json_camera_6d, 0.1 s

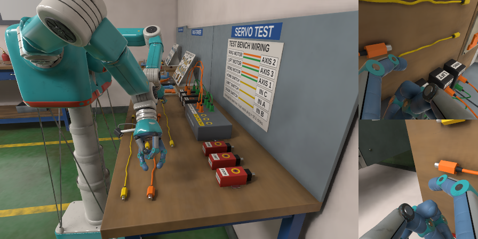R -78 124 564, 14 94 -32, 75 11 65, 0, tips 0 26 78, 27 0 124, 0 26 123, 15 0 92. L -109 -109 1114, 7 41 91, -81 -51 29, 0, tips 0 -26 79, 28 0 123, 0 -28 124, 15 0 92. Base. Camera 1256, 0 -92 -39
{"right": {"position": [-0.078, 0.124, 0.564], "rotation": [-0.644, 0.331, 0.690, 0.752, 0.109, 0.650], "gripper": 0.000, "thumb": [0.000, 0.026, 0.078], "index": [0.027, 0.000, 0.124], "middle": [0.000, 0.026, 0.123], "ring": [0.015, 0.000, 0.092]}, "left": {"position": [-0.109, -0.109, 1.114], "rotation": [-0.582, 0.758, -0.294, -0.810, -0.511, 0.287], "gripper": 0.000, "thumb": [0.000, -0.026, 0.079], "index": [0.028, 0.000, 0.123], "middle": [0.000, -0.028, 0.124], "ring": [0.015, 0.000, 0.092]}, "base": [0.000, 0.000, 0.000]}

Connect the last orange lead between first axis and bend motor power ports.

{"right": {"position": [-0.083, 0.159, 0.562], "rotation": [-0.655, 0.363, 0.662, 0.742, 0.147, 0.654], "gripper": 0.000, "thumb": [0.000, 0.023, 0.084], "index": [0.027, 0.000, 0.124], "middle": [0.000, 0.026, 0.123], "ring": [0.020, 0.000, 0.081]}, "left": {"position": [-0.112, -0.077, 1.116], "rotation": [-0.602, 0.754, -0.264, -0.796, -0.539, 0.275], "gripper": 0.000, "thumb": [0.000, -0.023, 0.085], "index": [0.028, 0.000, 0.123], "middle": [0.000, -0.027, 0.124], "ring": [0.018, 0.000, 0.084]}, "base": [0.000, 0.000, 0.000]}
